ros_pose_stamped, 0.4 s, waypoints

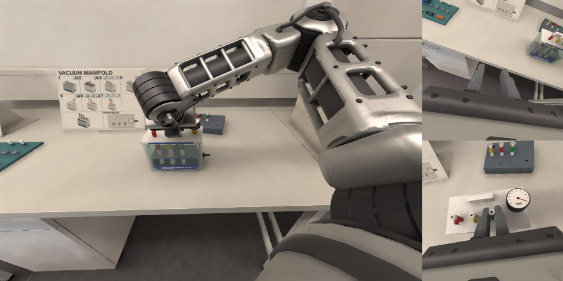R 473 -184 169, 63 -35 -70, -48 -88 1, 11. L 374 255 259, 71 -34 -62, -43 -90 0, 32. Base. Head -35 36. Camera 111 -50 392, 66 -47 -59, -58 -82 0
right_pose: {position: {x: 0.4733, y: -0.1842, z: 0.1694}, orientation: {x: 0.892, y: -0.229, z: 0.376, w: 0.100}}
right_gripper: {position: 0.0110}
left_pose: {position: {x: 0.3736, y: 0.2548, z: 0.2590}, orientation: {x: 0.877, y: -0.196, z: 0.427, w: 0.096}}
left_gripper: {position: 0.0320}
base: {forward: 0.0000, left: 0.0000, turn_left: 0.000}
head: {pan: -0.617, tilt: 0.631}

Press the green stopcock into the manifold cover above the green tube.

right_pose: {position: {x: 0.4731, y: -0.1846, z: 0.1591}, orientation: {x: 0.892, y: -0.229, z: 0.376, w: 0.100}}
right_gripper: {position: 0.0000}
left_pose: {position: {x: 0.3731, y: 0.2549, z: 0.2592}, orientation: {x: 0.878, y: -0.196, z: 0.426, w: 0.096}}
base: {forward: 0.0005, left: -0.0001, turn_left: 0.000}
